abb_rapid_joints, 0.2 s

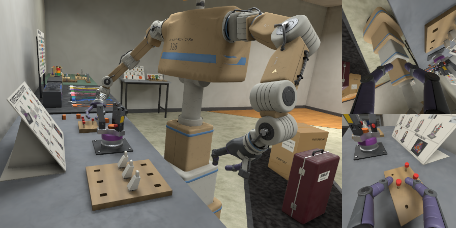R joints 9 55 -43 49 -28 53 109, 349 -422 63, 56 68 -46, 77 -63 0, 26, tips 0 -22 146, 0 21 147. L joints 73 59 -124 60 -48 57 -129, 271 417 117, -19 -67 -72, 74 -58 34, 26, tips 0 21 146, 0 -21 147. Torso joints 665. Base. Camera 816 793 422, -63 -74 -24, -77 63 8
T_ROB_R: MoveAbsJ [9.3,55.3,-43.1,49.3,-27.7,52.5,109.2], vmax, fine, tool0;
T_ROB_R: g_MoveTo 26.0;
T_ROB_R: Set_thumb [0.0,-21.5,146.2];
T_ROB_R: Set_index [0.0,21.0,147.1];
T_ROB_L: MoveAbsJ [72.9,59.1,-124.4,60.5,-48.4,57.3,-129.1], vmax, fine, tool0;
T_ROB_L: g_MoveTo 25.5;
T_ROB_L: Set_thumb [0.0,20.8,146.4];
T_ROB_L: Set_index [0.0,-21.3,146.9];
Set_torso [664.6];
Set_base [0.0,0.0,0.0];

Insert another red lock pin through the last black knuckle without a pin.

T_ROB_R: MoveAbsJ [11.0,53.9,-45.2,46.1,-27.4,53.9,108.5], vmax, fine, tool0;
T_ROB_R: g_MoveTo 25.5;
T_ROB_R: Set_thumb [0.0,-21.4,146.1];
T_ROB_R: Set_index [0.0,20.5,146.7];
T_ROB_L: MoveAbsJ [72.9,59.2,-124.4,60.5,-48.4,57.3,-129.1], vmax, fine, tool0;
T_ROB_L: g_MoveTo 25.3;
T_ROB_L: Set_index [0.0,-21.1,146.8];
